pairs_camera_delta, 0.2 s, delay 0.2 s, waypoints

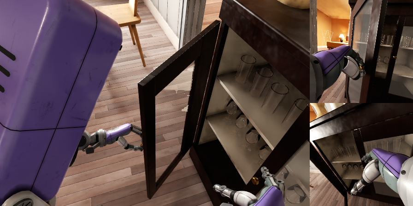R 198 177 497, -13 -12 98, 96 -27 9, 96, tips 15 -12 123, 21 106 124, 4 106 125, -13 107 122. L -46 157 819, 78 58 25, -57 81 -10, 13, tips 14 -33 123, 21 -61 125, 3 -61 126, -12 -58 122. Camera 1314, -1 -67 -74

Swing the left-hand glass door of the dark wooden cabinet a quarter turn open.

R: rotation rx=-0.1 ry=+0.0 rz=+0.0 | L: position x=-62 y=-55 z=+51 rotation rx=+0.0 ry=+8.1 rz=+9.1 grip=-13 thumb thumb_x=+5 thumb_y=-27 thumb_z=-12 index index_x=-1 index_y=+15 index_z=-6 middle middle_x=+1 middle_y=+12 middle_z=-6 ring ring_x=+0 ring_y=-1 ring_z=+0
